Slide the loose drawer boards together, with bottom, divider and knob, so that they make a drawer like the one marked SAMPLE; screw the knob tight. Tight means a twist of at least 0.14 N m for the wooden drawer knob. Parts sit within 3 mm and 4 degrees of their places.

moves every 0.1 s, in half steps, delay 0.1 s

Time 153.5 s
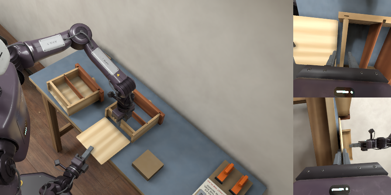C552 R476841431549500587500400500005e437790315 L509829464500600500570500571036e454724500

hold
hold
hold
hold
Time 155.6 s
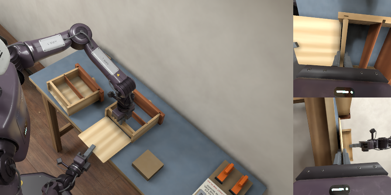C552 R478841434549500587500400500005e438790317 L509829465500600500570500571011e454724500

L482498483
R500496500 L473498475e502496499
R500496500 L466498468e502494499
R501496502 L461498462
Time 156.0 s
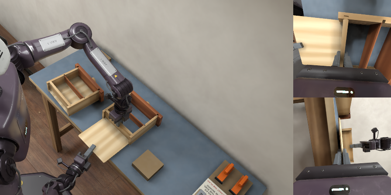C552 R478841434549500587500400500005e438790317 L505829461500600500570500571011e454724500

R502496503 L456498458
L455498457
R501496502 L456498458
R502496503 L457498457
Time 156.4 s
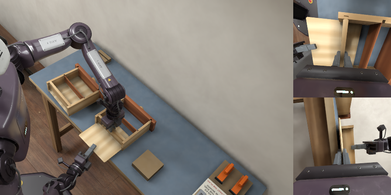C552 R479841435549500587500400500005e438791318 L496829452500600500570500571011e454724501

L457498457
R501496502 L460498460
L468500471
R500496503 L478500481
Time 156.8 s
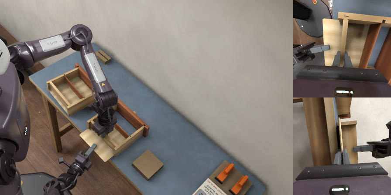C552 R480841435549500587500400500005e439791318 L488829443500600500570500571011e455725499

hold
L495498496
Le502494496
hold
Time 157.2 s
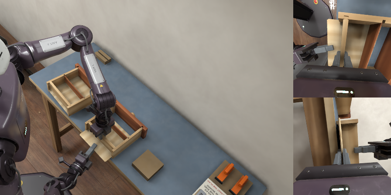C552 R480841435549500587500400500005e439791319 L486829441500600500570500571011e455726499

hold
R499496498500500500515
R499496498502500499513
L497500500
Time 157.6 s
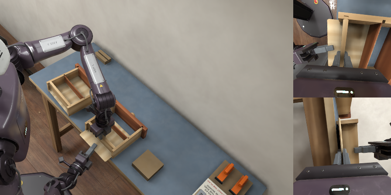C552 R480841435549501587500400501005e439791318 L486829441500600500570500571011e455725498

hold
hold
hold
R496502498
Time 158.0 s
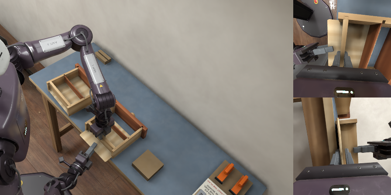C552 R480840435549499587499400500018e439791319 L486829441500600500570500571011e455725498

R491502494
R485500486
R475498477
R470496470 L499500498
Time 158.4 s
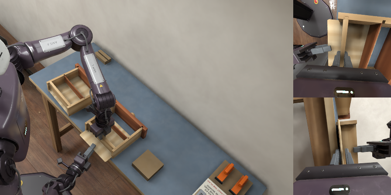C552 R478841433549499587499400500018e438791317 L486829441500600500570500571011e455725498

R476490475e500490480
R485486486
R499486498
R506490508
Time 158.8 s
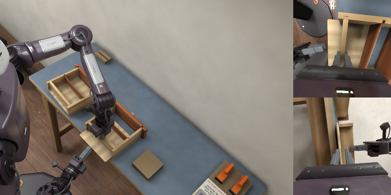C552 R474838429549499587499400500018e437789313 L486829441500600500570500571011e455725498

R516492518500500500500
R524496525
R529498528
R527498529
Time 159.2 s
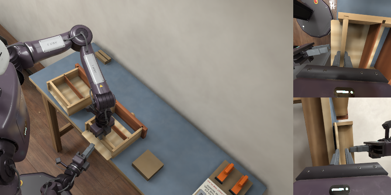C552 R478837433549499587500400500018e439789315 L486829441500600500570500571011e455725498

R522498523
R515498516
R509498508
R504498505
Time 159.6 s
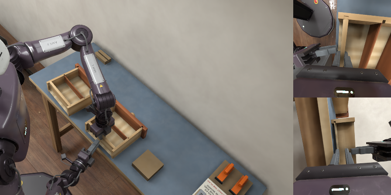C552 R482837438549500587500400500018e440790319 L487829441500600500570500571011e455725498

hold
hold
R496498495 L496500498500500500525
R492498486
R483500470e498492481
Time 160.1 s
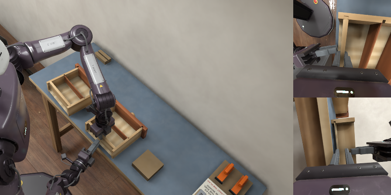C552 R482837438549500587500400500018e440790318 L487829441500600500570500571011e455725498

R473500458e495488471
R470498450e489486466
R469500449e487486462
R471500452e487486467 L498488501
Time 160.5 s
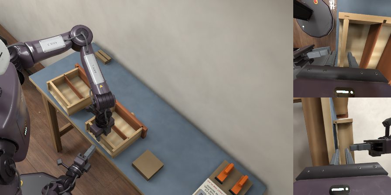C552 R478837430549500587500400500018e439788313 L486830441500600500570500571036e456725498

R473498458 L498474501
R480498467 L498454501
R484500479 L497438500
L498430501
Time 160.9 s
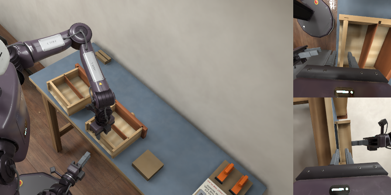C552 R473837420549500587500400500018e436785306 L486824441500600500570500571036e455722499

L498432501e493456500
L497448500e495454496
L497468500e496466495
R499500498 L497484500e499482496
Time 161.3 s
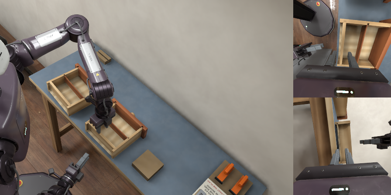C552 R472837419549500587500400500018e436785305 L486810441500600500570500571036e452713500

hold
hold
R498498501
hold
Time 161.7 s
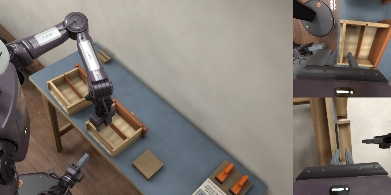C552 R472838419549500587500400500018e436784305 L486808441500600500570500571036e452711500

hold
hold
hold
hold
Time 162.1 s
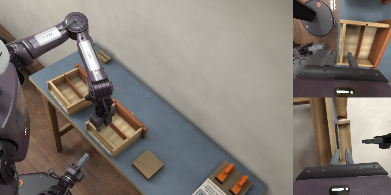C552 R472837419549500587500400500018e436784305 L486808441500600500570500571036e452711500

hold
hold
hold
hold
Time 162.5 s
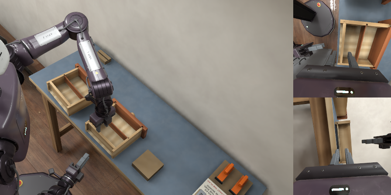C552 R472837419549500587500400500018e436784305 L486808441500600500570500571036e452711500

done
